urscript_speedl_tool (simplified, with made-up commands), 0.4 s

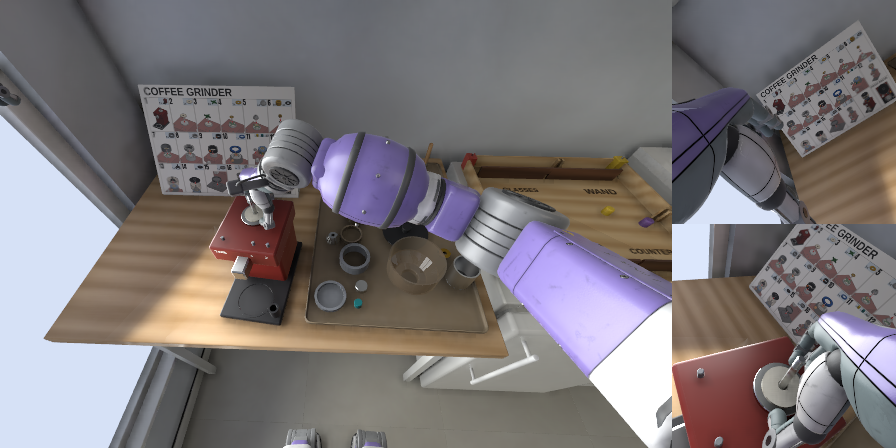R -161 405 353, -18 98 -11, -55 0 84, 33, tips 15 13 109, 16 79 109, 6 44 68, -10 41 61. L -441 171 293, 0 100 8, -3 8 -100, 96, tips 15 12 123, 21 -106 124, 4 -106 125, -13 -107 122. Base. Head 1 51. Camera 580, 0 78 63, 100 0 0

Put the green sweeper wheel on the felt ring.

right: speedl(in_tool([-0.024, -0.017, -0.129, 0.00, -0.05, 0.00]), a=5)
right: rq_move(181)
right: set_thumb([0.004, 0.016, -0.006])
right: set_index([0.002, -0.010, -0.004])
right: set_middle([0.000, 0.000, 0.009])
right: set_ring([0.000, 0.000, 0.008])
left: speedl(in_tool([0.000, 0.000, 0.000, 0.00, 0.00, 0.00]), a=5)
left: rq_move(0)
left: set_thumb([0.000, 0.000, 0.000])
left: set_index([0.000, 0.000, 0.000])
left: set_middle([0.000, 0.000, 0.000])
left: set_ring([0.000, 0.000, 0.000])
set_base([0.000, 0.000, 0.000])
set_head([0.00, 0.00])
